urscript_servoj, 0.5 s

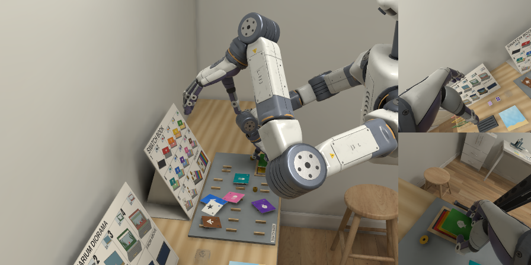R joints 39 51 -63 78 63 -102 -150, 420 -437 46, 14 -26 -95, -99 -1 -14, 34, tips 16 13 111, 15 79 111, 6 45 63, -10 43 56, -22 42 51. L joints 81 45 -36 111 65 -115 46, 519 247 549, 0 0 -100, -100 0 0, 96, tips 15 12 123, 21 -106 124, 4 -106 125, -13 -107 122, -28 -104 102. Torso joints 832. Base. Camera 329 1364 1015, 18 -89 -42, -98 -19 -2
servoj([0.6848, 0.8919, -1.1067, 1.3684, 1.1058, -1.7799, -2.6155]) # right
rq_move(165) # right
set_thumb([0.016, 0.013, 0.111]) # right
set_index([0.015, 0.079, 0.111]) # right
set_middle([0.006, 0.045, 0.063]) # right
set_ring([-0.010, 0.043, 0.056]) # right
set_little([-0.022, 0.042, 0.051]) # right
servoj([1.4127, 0.7926, -0.6317, 1.9443, 1.1407, -2.0081, 0.7943]) # left
rq_move(0) # left
set_thumb([0.015, 0.012, 0.123]) # left
set_index([0.021, -0.106, 0.124]) # left
set_middle([0.004, -0.106, 0.125]) # left
set_ring([-0.013, -0.107, 0.122]) # left
set_little([-0.028, -0.104, 0.102]) # left
set_torso([0.832])
set_base([0.000, 0.000, 0.0000])

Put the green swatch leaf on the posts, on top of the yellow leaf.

servoj([0.6825, 0.8867, -1.1085, 1.3626, 1.1032, -1.7751, -2.6155]) # right
rq_move(206) # right
set_thumb([0.017, 0.020, 0.110]) # right
set_index([0.016, 0.073, 0.111]) # right
set_middle([0.006, 0.044, 0.063]) # right
set_ring([-0.010, 0.042, 0.056]) # right
set_little([-0.021, 0.041, 0.051]) # right
